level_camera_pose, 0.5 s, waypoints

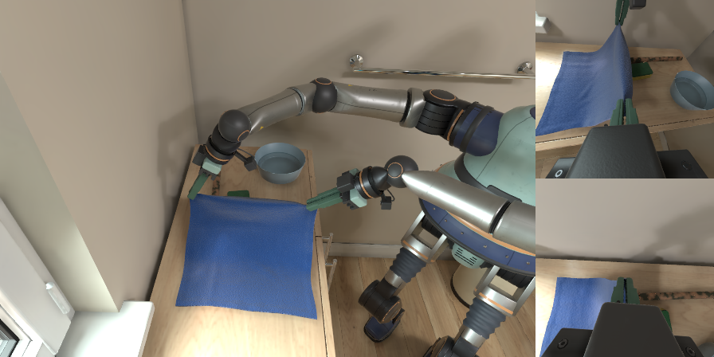R -165 620 637, -47 88 0, 6 3 100, 3. L 130 620 606, -70 68 23, 10 -22 97, 3. Camera 768, 2 66 75, 100 -3 0
R459655409453588500506503600003 L532655402430568523510478597003

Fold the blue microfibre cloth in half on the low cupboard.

R460646411451587500506503600000 L533646403431568523503471596000
